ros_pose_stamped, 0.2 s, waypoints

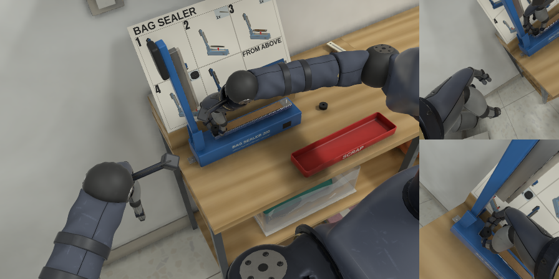R 579 95 89, -1 0 -100, 96 27 -1, 27, tips 16 26 124, 24 68 125, 6 68 125, -10 40 64, -21 39 58. L 395 357 185, 0 0 -100, -100 0 0, 70, tips 15 -4 125, 24 -89 126, 6 -89 125, -10 -40 66, -22 -39 60. Base. Camera -74 310 810, 64 -19 -74, -41 -90 -12
right_pose: {position: {x: 0.5786, y: 0.0955, z: 0.0887}, orientation: {x: -0.606, y: -0.796, z: 0.002, w: 0.003}}
right_gripper: {position: 0.0268}
right_thumb: {thumb_x: 0.0159, thumb_y: 0.0263, thumb_z: 0.1239}
right_index: {index_x: 0.0239, index_y: 0.0683, index_z: 0.1248}
right_middle: {middle_x: 0.0061, middle_y: 0.0679, middle_z: 0.1249}
right_ring: {ring_x: -0.0097, ring_y: 0.0400, ring_z: 0.0638}
right_little: {little_x: -0.0212, little_y: 0.0393, little_z: 0.0575}
left_pose: {position: {x: 0.3951, y: 0.3573, z: 0.1847}, orientation: {x: 0.707, y: -0.707, z: -0.001, w: 0.000}}
left_gripper: {position: 0.0700}
left_thumb: {thumb_x: 0.0152, thumb_y: -0.0042, thumb_z: 0.1245}
left_index: {index_x: 0.0237, index_y: -0.0890, index_z: 0.1256}
left_middle: {middle_x: 0.0060, middle_y: -0.0895, middle_z: 0.1253}
left_ring: {ring_x: -0.0099, ring_y: -0.0400, ring_z: 0.0656}
left_little: {little_x: -0.0217, little_y: -0.0388, little_z: 0.0599}
base: {forward: 0.0000, left: 0.0000, turn_left: 0.000}

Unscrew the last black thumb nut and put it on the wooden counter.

right_pose: {position: {x: 0.5789, y: 0.0969, z: 0.0895}, orientation: {x: -0.766, y: -0.642, z: 0.002, w: -0.001}}
right_gripper: {position: 0.0221}
right_thumb: {thumb_x: 0.0149, thumb_y: 0.0303, thumb_z: 0.1239}
right_index: {index_x: 0.0238, index_y: 0.0653, index_z: 0.1248}
right_middle: {middle_x: 0.0061, middle_y: 0.0639, middle_z: 0.1248}
right_ring: {ring_x: -0.0097, ring_y: 0.0400, ring_z: 0.0657}
right_little: {little_x: -0.0212, little_y: 0.0393, little_z: 0.0594}
left_pose: {position: {x: 0.3951, y: 0.3577, z: 0.1846}, orientation: {x: 0.707, y: -0.707, z: 0.000, w: 0.000}}
left_gripper: {position: 0.0705}
left_thumb: {thumb_x: 0.0154, thumb_y: -0.0038, thumb_z: 0.1245}
left_index: {index_x: 0.0237, index_y: -0.0892, index_z: 0.1255}
left_middle: {middle_x: 0.0060, middle_y: -0.0896, middle_z: 0.1253}
left_ring: {ring_x: -0.0099, ring_y: -0.0401, ring_z: 0.0662}
left_little: {little_x: -0.0212, little_y: -0.0390, little_z: 0.0598}
